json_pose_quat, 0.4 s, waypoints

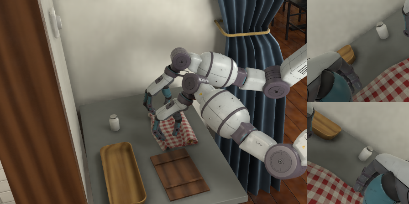R 841 -263 906, 0 0 -100, 96 27 0, 31, tips 22 32 153, 30 83 155, 6 83 155. L 789 -74 906, 0 0 -100, -96 -27 0, 30, tips 21 -33 153, 30 -83 154, 6 -84 154. Base. Camera 653 1311 1912, 11 -85 -52, -99 -8 -9
{"right": {"position": [0.841, -0.263, 0.906], "rotation": [0.001, -0.604, -0.797, -0.001], "gripper": 0.031, "thumb": [0.022, 0.032, 0.153], "index": [0.030, 0.083, 0.155], "middle": [0.006, 0.083, 0.155]}, "left": {"position": [0.789, -0.074, 0.906], "rotation": [0.001, -0.796, 0.605, -0.002], "gripper": 0.030, "thumb": [0.021, -0.033, 0.153], "index": [0.030, -0.083, 0.154], "middle": [0.006, -0.084, 0.154]}, "base": [0.000, 0.000, 0.000]}

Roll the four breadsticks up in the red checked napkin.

{"right": {"position": [0.861, -0.263, 0.882], "gripper": 0.032, "thumb": [0.021, 0.032, 0.153], "index": [0.030, 0.084, 0.155], "middle": [0.006, 0.085, 0.155]}, "left": {"position": [0.804, -0.076, 0.885], "gripper": 0.033, "thumb": [0.021, -0.032, 0.153], "index": [0.030, -0.085, 0.154], "middle": [0.006, -0.085, 0.155]}}
